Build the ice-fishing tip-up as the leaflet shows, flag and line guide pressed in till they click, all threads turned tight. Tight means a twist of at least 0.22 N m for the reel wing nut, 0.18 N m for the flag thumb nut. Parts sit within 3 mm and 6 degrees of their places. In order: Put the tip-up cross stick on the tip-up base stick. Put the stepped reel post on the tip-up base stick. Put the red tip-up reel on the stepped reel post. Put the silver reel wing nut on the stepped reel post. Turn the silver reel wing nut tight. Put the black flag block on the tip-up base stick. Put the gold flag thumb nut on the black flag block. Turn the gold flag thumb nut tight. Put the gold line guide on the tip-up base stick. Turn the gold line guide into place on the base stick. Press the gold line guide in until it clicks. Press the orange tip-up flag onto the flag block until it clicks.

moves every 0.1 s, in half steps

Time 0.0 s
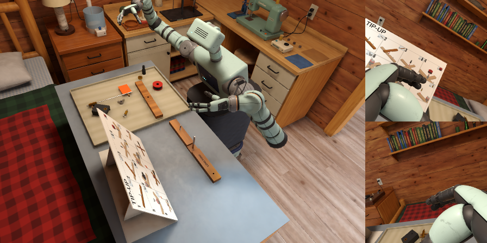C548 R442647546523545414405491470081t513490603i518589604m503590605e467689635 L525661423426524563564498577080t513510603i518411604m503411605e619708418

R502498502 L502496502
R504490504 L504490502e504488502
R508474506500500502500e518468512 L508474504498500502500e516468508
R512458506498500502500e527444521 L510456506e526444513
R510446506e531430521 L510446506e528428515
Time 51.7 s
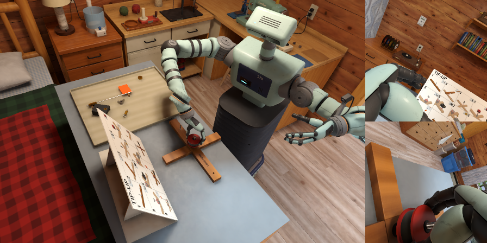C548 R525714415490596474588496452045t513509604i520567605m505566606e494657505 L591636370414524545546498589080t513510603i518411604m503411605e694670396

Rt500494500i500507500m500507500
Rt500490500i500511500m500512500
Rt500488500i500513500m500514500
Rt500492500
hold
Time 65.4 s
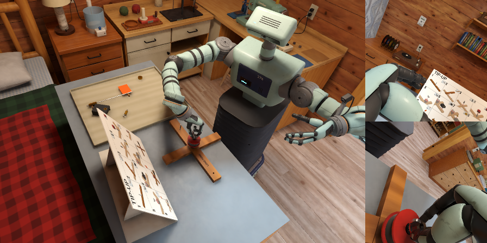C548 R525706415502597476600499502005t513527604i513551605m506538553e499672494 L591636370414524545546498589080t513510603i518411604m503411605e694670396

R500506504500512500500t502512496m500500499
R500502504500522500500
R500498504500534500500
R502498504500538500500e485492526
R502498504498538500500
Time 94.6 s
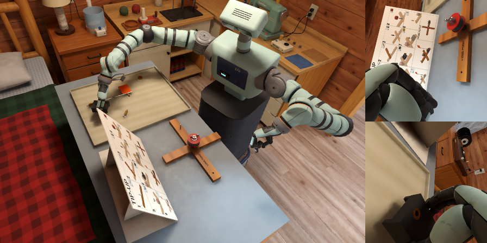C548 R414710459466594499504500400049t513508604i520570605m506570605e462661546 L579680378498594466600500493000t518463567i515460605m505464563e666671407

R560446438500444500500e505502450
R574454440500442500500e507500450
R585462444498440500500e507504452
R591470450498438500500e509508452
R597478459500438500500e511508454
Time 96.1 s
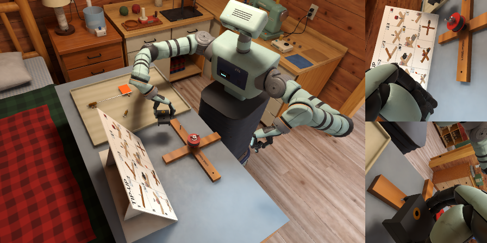C548 R493702438506594466598500519049t513508604i520570605m506570605e468672517 L579680378498594466600500493000t518463567i515460605m505464563e666671407

R583536534502446500500
R561530530502458500500
R537520521502474500500
R520510513502488500500
hold
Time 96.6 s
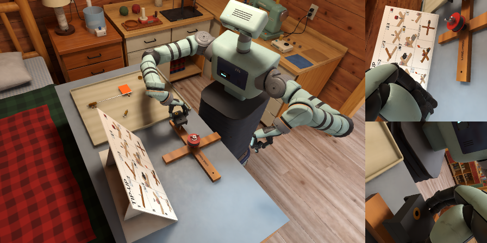C548 R508709444517594470586500550049t513508604i520570605m506570605e470676513 L579680378498594466600500493000t518463567i515460605m505464563e666671407

hold
R500498504500500500500
R500498504
R498506504498500496500
R496514504498498494500
R496520504
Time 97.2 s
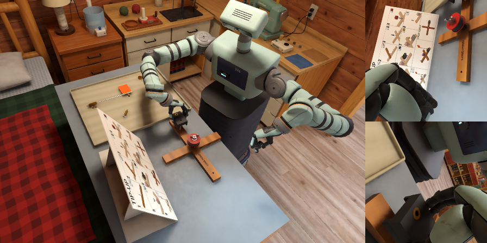C548 R507711444520593470586498551049t513508604i520570605m506570605e470678513 L579680378498594466600500493000t518463567i515460605m505464563e666671407

R498520504500500498500
R500514504
R500508502
hold
hold
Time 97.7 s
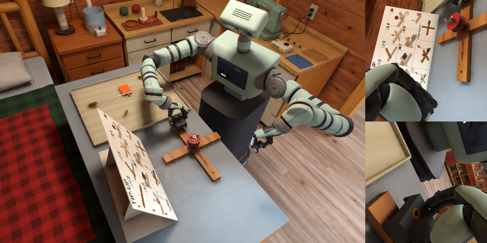C548 R507715444521593470586497551049t513508604i520570605m506570605e471681514 L579680378498594466600500493000t518463567i515460605m505464563e666671407

hold
hold
R500496504
hold
R498496506
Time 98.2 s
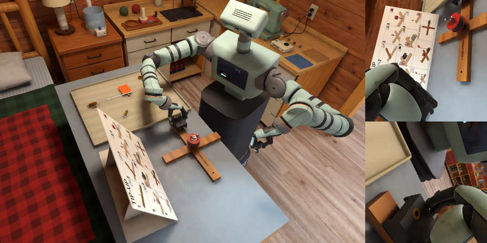C548 R507715444520593470586497551049t513508604i520570605m506570605e471681514 L579680378498594466600500493000t518463567i515460605m505464563e666671407

hold
hold
hold
R500506504
R500516504
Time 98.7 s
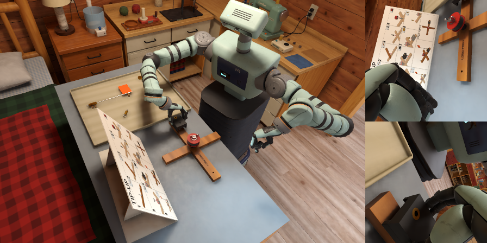C548 R507717444520593470586498551049t513508604i520570605m506570605e470682514 L579680378498594466600500493000t518463567i515460605m505464563e666671407

R500524504e504512500
R500528504e504512500
R498520504
R498508504
R500500504
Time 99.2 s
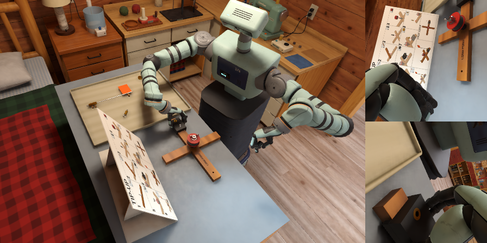C548 R507722444520593470586497551049t512508604i520570605m506570605e471684514 L579680378498594466600500493000t518463567i515460605m505464563e666671407

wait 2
Rt502514499i500494500m499492499
R500494504t501505500i500498500m500497500
R500490504t500499500i500501500m500501500
R500486504t500499500i500501500
R498474504t500499500i500502500m500502500
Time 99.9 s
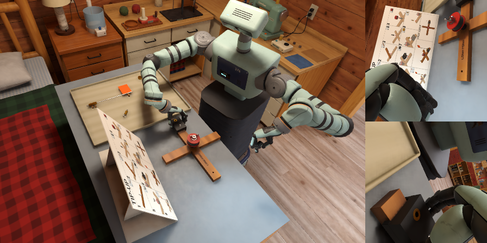C548 R507721444520593470586498551053t512506604i520571605m505571605e471684514 L579680378498594466600500493000t518463567i515460605m505464563e666671407

R492464504500504498500t500498500i500502500m500502500
R478464505500518498500t500494500i500505500m500506500
R460470507500532500500t500491500i500509500m500509500
R442482514502546500500t500493500i500507500m500507500
R429492520504556500500
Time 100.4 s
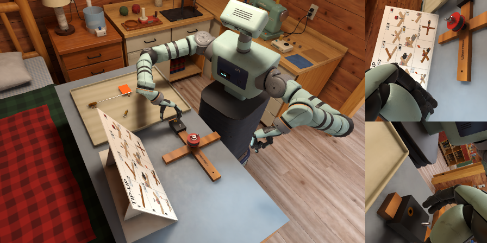C548 R496714446511594467597497524070t512498604i520580605m506580606e467680522 L579680378498594466600500493000t518463567i515460605m505464563e666671407

R425496526502560500500
R427498532502560498500
R431498538502560498500t500501500e484490580
R433496542502560500500e488484582
R435496546502560500500e492482580
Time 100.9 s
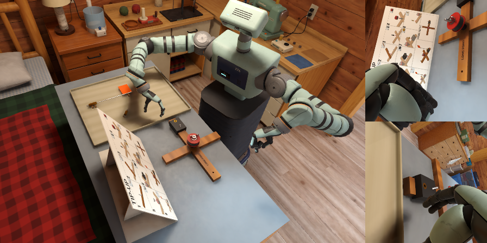C548 R477714454494594467596496472070t512498604i520580605m506580606e461678545 L579680378498594466600500493000t518463567i515460605m505464563e666671407

R439498550502558498500
R443498555504560498500
R446496559504560498500
R450496561502560498500
R452498563502560498500
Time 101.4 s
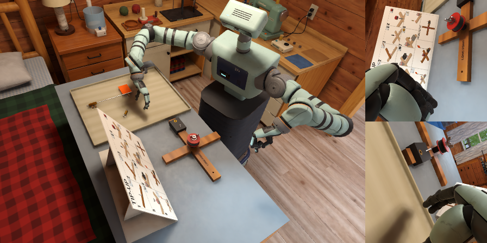C548 R459713471478595480559496419069t512498604i520580605m506580606e463670567 L579680378498594466600500493000t518463567i515460605m505464563e666671407

R456498567502560498500
R462496569502558500500
R466496571504558498500
R470496573504560498500
R476498575502560498500
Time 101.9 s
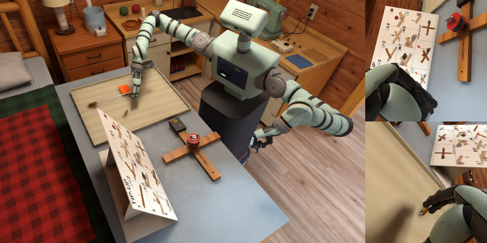C548 R449713491472596496505498400069t512498604i520580605m506580606e471659585 L579680378498594466600500493000t518463567i515460605m505464563e666671407

R480498578502560496500
R484496582502556496500
R488496590502550494500
R495496602500536486500
R503498612497518478500
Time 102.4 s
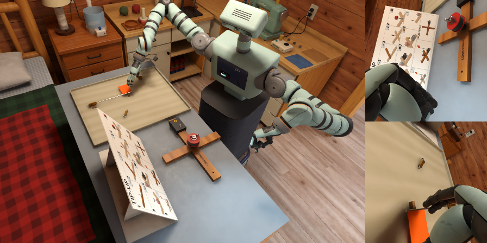C548 R446713517482598508462500407069t512498604i520580605m505580606e484645598 L579680378498594466600500493000t518463567i515460605m505464563e666671407

R511498616495500474500e577454544
R517496608491490476500e569480546
R516494580491490480500
R513496550492492486500
R507498524496494492500
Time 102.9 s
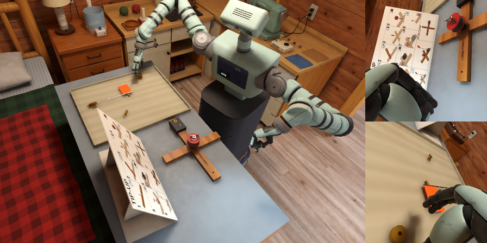C548 R450713539499600500468499405069t512498604i520580605m505580606e501639609 L579680378498594466600500493000t518463567i515460605m505464563e666671407

hold
R500498502
hold
hold
hold
hold
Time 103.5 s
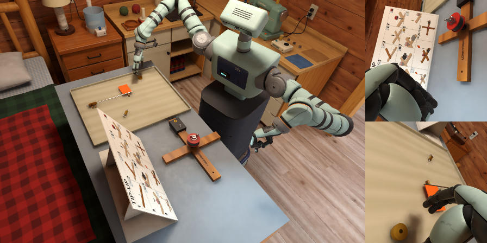C548 R450713539500600500468500405069t512498604i520580605m505580606e502640609 L579680378498594466600500493000t518463567i515460605m505464563e666670407

R502498498
hold
hold
hold
R502500500t500506500i500495500m500495500
R502502500t500512500i500489500m500489500
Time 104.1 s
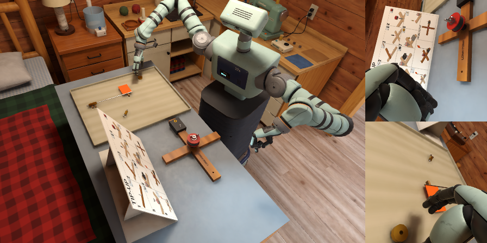C548 R450714539500600500469500405064t512501604i520578605m505578606e501640609 L579680378498594466600500493000t518463567i515460605m505464563e666670407

R504506500t500512500i500489500m500488500
R504512500t500511500i500489500m500488500
R502514502t501509500i500496500m500496499
R502514500t500501500m500498500
R504514500t500501500i500498500m500498500
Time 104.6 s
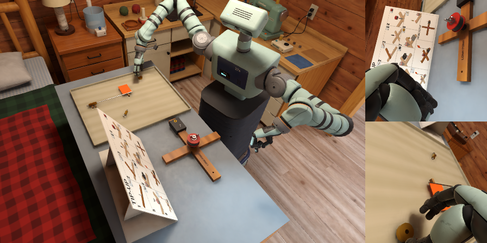C548 R450718538500600500469500405040t513514604i520567606m505566605e500640608 L579680378498594466600500493000t518463567i515460605m505464563e666670407

R504516500t501514497i499490498m500491498
R502522500t500501500i500498500m500498500
R502528500
R502526502
R500518502
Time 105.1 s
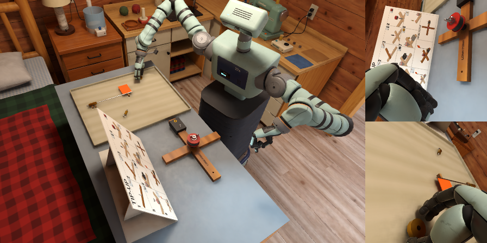C548 R450725538500600500468500405036t513515604i520564605m505564605e497642607 L579680378498594466600500493000t518463567i515460605m505464563e666670407

Rt500499500
R502500502
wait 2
Rt500503500i500497500m500497500
Rt500505500i500495500m500495500
Ri500494500m500495500
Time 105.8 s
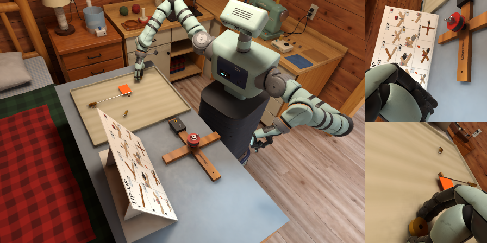C548 R450726538500600500469500405031t513518604i520561606m505561605e496642607 L579680378498594466600500493000t518463567i515460605m505464563e666670407

Rt500504500i500494500m500495500
Rt500504500i500494500m500495500
Rt500504500i500494500m500495500
Rt500504500i500494500m500495500
Rt500501500i500498500m500499500
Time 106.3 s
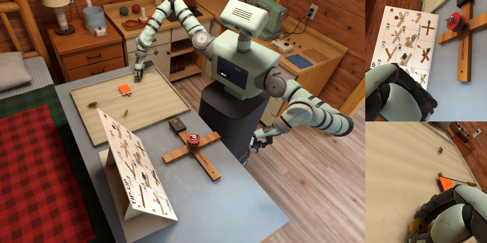C548 R450726538500600500469500405021t513520605i520554606m505555606e496642607 L579680378498594466600500493000t518463567i515460605m505464563e666670407

Rt501508498i499496498m500497498
Rt501515496i499494497m500494497
Rt502519494i499491497m499492496
Rm499493497
Ri498490497m499492497
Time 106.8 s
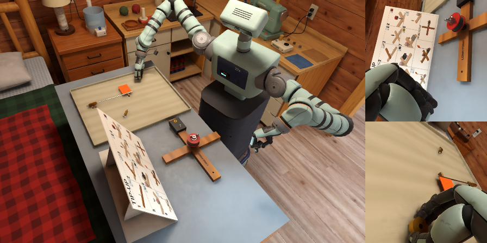C548 R450726538500600500469500405019t513523604i521554605m505554605e496642607 L579680378498594466600500493000t518463567i515460605m505464563e666670407

hold
hold
hold
R502494502
R502484500
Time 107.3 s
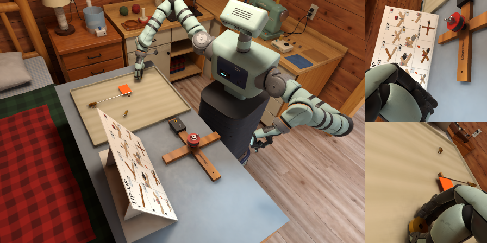C548 R450725538500600500468500405019t513523604i520555605m504554605e496642607 L579680378498594466600500493000t518463567i515460605m505464563e666670407

R502472496
R501460478500494500500
R499454452500488500500
R502462420500480500500
R507474394500474500500
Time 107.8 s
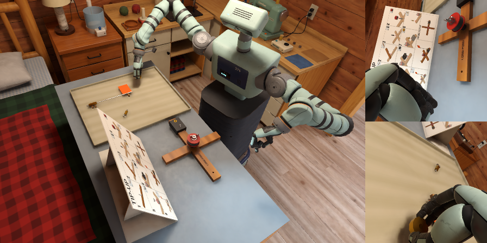C548 R451716524500600501480501402019t513523604i520555605m504554605e492643604 L579680378498594466600500493000t518463567i515460605m505464563e666670407

R513482380498470500500
R523486377498470500500
R535488377498470502500
R545488379498468502500
R553490385498468500500
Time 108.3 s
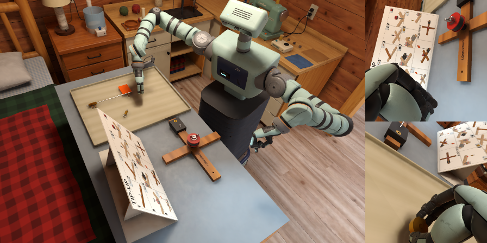C548 R459713490500600501510501401019t513523604i520555605m504554605e472655585 L579680378498594466600500493000t518463567i515460605m505464563e666670407

R561492390498470500500t501516495i499489497m501493498e449534401
R569492394498470500500e461522399
R577494400498470500500
R584496406498470500500
R590496410498470500500
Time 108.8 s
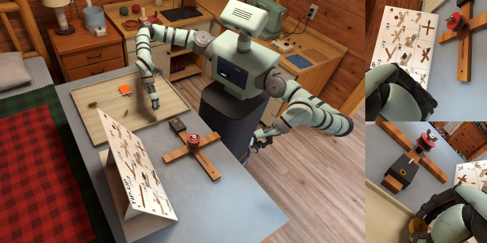C548 R477712463500600500536500407019t512523604i521554606m506554605e462662557 L579680378498594466600500493000t518463567i515460605m505464563e666670407

R594496418500470500500
R598496425498470500500
R600496433498472500500
R593496444498474500500
R571496462498480500500e518502434
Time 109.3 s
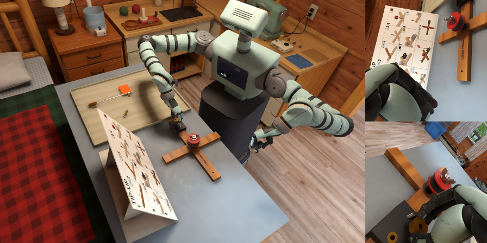C548 R506712442500600501562501421019t512523604i521554606m506554605e464666529 L579680378498594466600500493000t518463567i515460605m505464563e666670407

R547496479498486500500
R522498493
hold
hold
hold
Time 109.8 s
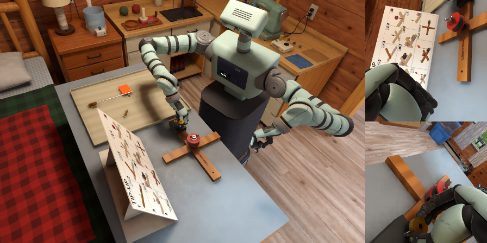C548 R510712439500600500565500424019t512523604i521554606m506554605e466666523 L579680378498594466600500493000t518463567i515460605m505464563e666670407

hold
Rt503516495
R500496504
hold
hold
hold
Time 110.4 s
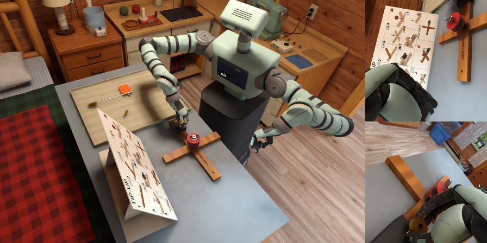C548 R510712439500600500565500424019t513523604i521554606m506554605e466666523 L579680378498594466600500493000t518463567i515460605m505464563e666671407

R496502504498500500500
R494506504498500502500
R496510504498500502500
R498512502
R500508502
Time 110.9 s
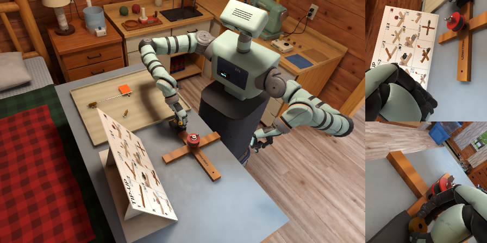C548 R509715439499600499565500424019t513523604i521554606m506554605e465668524 L579680378498594466600500493000t518463567i515460605m505464563e666671407

R500506504
hold
hold
hold
R500500502
R500502502
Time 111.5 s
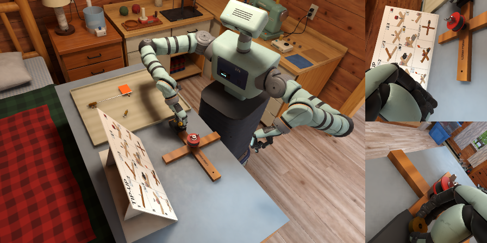C548 R509716439499600499565500424019t513523604i521554606m506554605e465669524 L579680378498594466600500493000t518463567i515460605m505464563e666671407

R500504504498506500500
R500504504498516500500
R500502502500528500500
R500500502500536500500
R498500504500540500500
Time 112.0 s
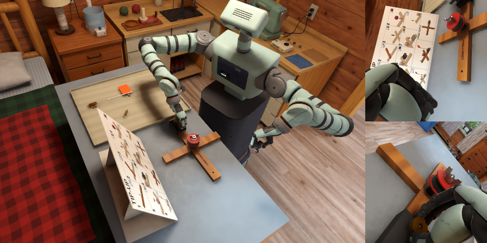C548 R509717439499600498549499413019t513523604i521554606m506554605e465666525 L579680378498594466600500493000t518463567i515460605m505464563e666671407

R498500504500542500500
R498500502500542500500
R498500502500542500500
R500500504502542502500t503517495i497489496
R500500504502540502500
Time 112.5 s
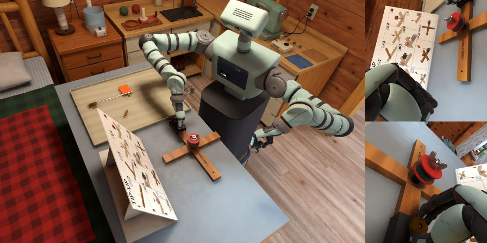C548 R509717440498600499510499401019t513523604i521554606m506554605e466661524 L579680378498594466600500493000t518463567i515460605m505464563e666670407

R498500504500532500500
R498500504500522500500
R498500504500512500500
hold
hold
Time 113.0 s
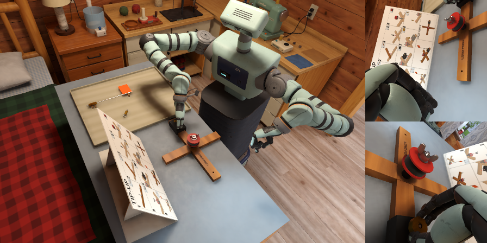C548 R509717439499600499492499400019t514523604i519554605m506554605e467660522 L579680378498594466600500493000t518463567i515460605m505464563e666670407

R500498504t501513497i499492498m499495498 L490506508502502502500
Rt500504499i500497499m500498499 L474518513506504506500
R500494504t500499500i500501500m500501500 L453536521510510510500
R500488504t500499500 L435552528514514512500
R500480502500496500500t500498500i499501500m500502500 L423564534518514514500e449576477
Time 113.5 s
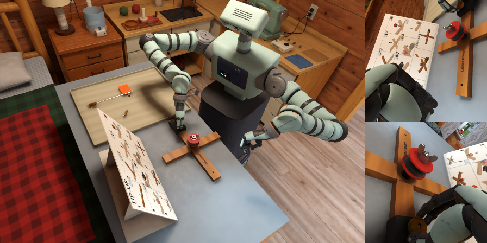C548 R509716440499600500492499400022t514521604i520556606m506555605e467660522 L569689382490596474599507487000t518463567i515460605m505464563e661677404

R500476502500488500500t500498500i500502500m500502500 L417568538522516517500
R500480504500474500500t500494500i500506500m500507500 L417568540522516517500
R500486504500458500500t499490500i500511500m500511500 L417568542522516517500
R500490502500448500500t499492500 L419568546522516515500
R500494502500444498500 L423566546522516513500
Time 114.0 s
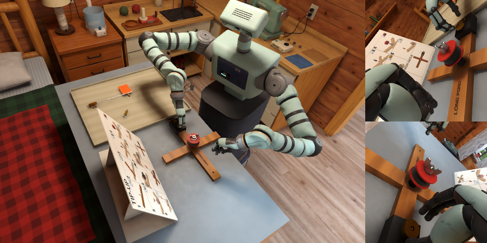C548 R509712440498600499522500403040t513513604i520566606m506565605e466660525 L546708393474596497594524475000t518463567i515460605m505464563e644699401

R500498504500442498500 L437562538520514511500e440572516
R502496502500442500500 L453556531514510506500e451562519
R502496502500440500500 L473544519508504504500e472542517
R502498502500438500500i501500500 L492530508
R502496502500438500500 L502522502
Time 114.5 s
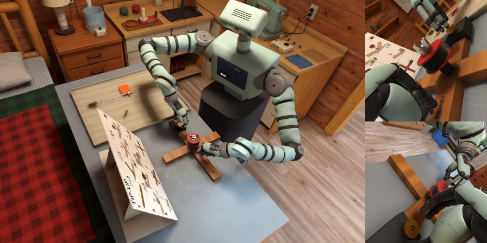C548 R509712440499600500567500426044t513511604i519567606m506567605e466667523 L534722400469595510590532472000t518463567i515460605m505464563e634713405

R502496504500440500500 L504518500
R502498504500442500500 L504514500
R500498500500442500500 L504520500
R498498498502444500500 L502522500
R498500498502450500500 L500524500i500503499
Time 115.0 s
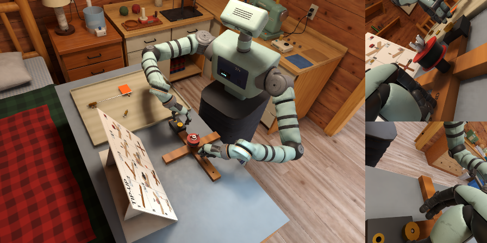C548 R509712440500600500598500480044t513511604i520567606m506567605e471672512 L535724400467594510590534472000t518463567i514457605m505464563e635714406

R500498500500462500500
R500498500500476502500 Li500504499
Li501505498
hold
R498498500500500500500 Li500504499
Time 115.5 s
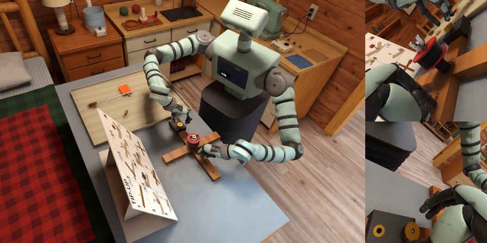C548 R510712440500600500600500500044t513511604i520567606m506567605e473673508 L535724400467594510590534472000t518463567i514458605m505464563e635714406

hold
hold
R498502498
R498510498502500500500 Li501505499
R498516500
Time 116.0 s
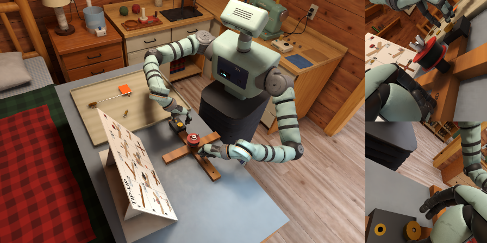C548 R509713440500600500600500500044t513511604i520567606m506567605e474673507 L535724400467594510590534472000t518463567i514458605m505464563e635714406

R498520500 Li501506498
R498516500 Li501507497
R500510498
R500504498 Li501507497
hold
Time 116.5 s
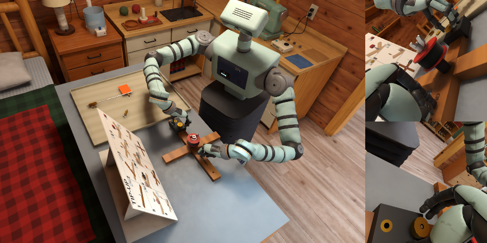C548 R509717440500600500600500500044t513511604i520567606m506567605e474676507 L535724400467594510590534472000t518463567i514458605m505464563e635714406

hold
Li501508497
hold
R500500498
R500500496 Li501509497
hold
Li502509497
hold
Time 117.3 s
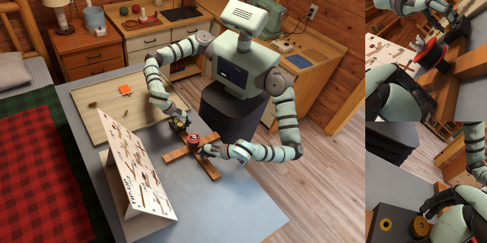C548 R509717440500600500600500500044t513511604i520567606m506567605e474676507 L535724400467594510590534472000t518463567i514459605m505464563e635714406

Li502509497
R504498500t500505500i500495500m500495500
R510498500500498500500
R512498498t500501500i500499500m500499500 Li500508497
R510498498t500510499i499495499m500496499
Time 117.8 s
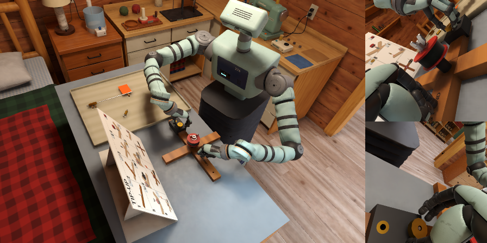C548 R511717439500600500600500501036t513515604i520564606m506563605e474676507 L535724400467594510590534472000t518463567i515459605m505464563e635714406

R508498506t500501500i500499500m500499500
R510498514t500506499i499495499m500496499
R516500516t502515497i499493498m499494498
R522500513t502504500i500501500m500501500e496496506
R526498505
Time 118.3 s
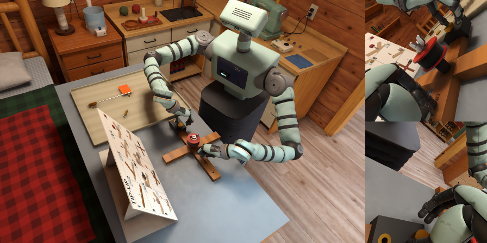C548 R514717443500600500600500501032t514514604i519557604m505558604e473676509 L535724400467594510590534472000t518463567i514460604m505464563e635714406

R528498495t499505500
R524498487
R517498480t495507499
R509498474t492508499
R501498472 Li501507497
